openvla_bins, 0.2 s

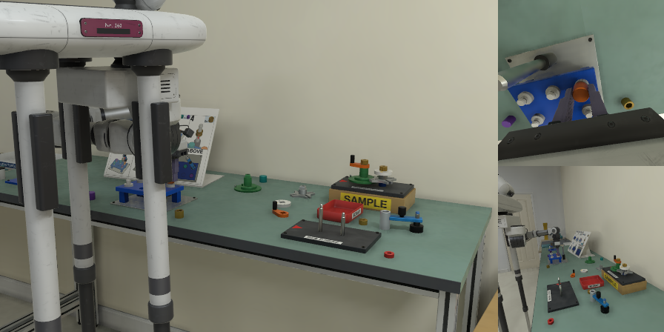R -251 35 1757, -1 98 22, 88 11 -47, 27. Base. Camera 500, 1 -98 -21

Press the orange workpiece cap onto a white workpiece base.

128 131 129 128 128 128 0 128 128 128
